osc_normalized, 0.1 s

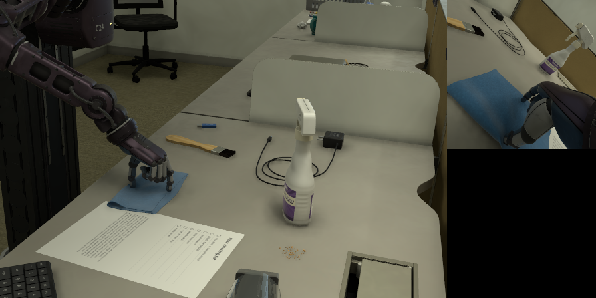R 429 -407 15, 0 1 -100, 99 16 0, 42, tips 13 2 104, 13 76 105, 5 37 62, -8 34 56, -18 32 50. Camera 868 -1409 541, -26 89 -38, 96 29 4

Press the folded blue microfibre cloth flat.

[-0.014, -0.005, 0.077, 0.000, 0.000, 0.000, -0.04, 0.000, 0.000, 0.000, 0.000, 0.000, 0.000, 0.000, 0.000, 0.000, 0.000, 0.000, 0.000, 0.000, 0.000, 0.000]
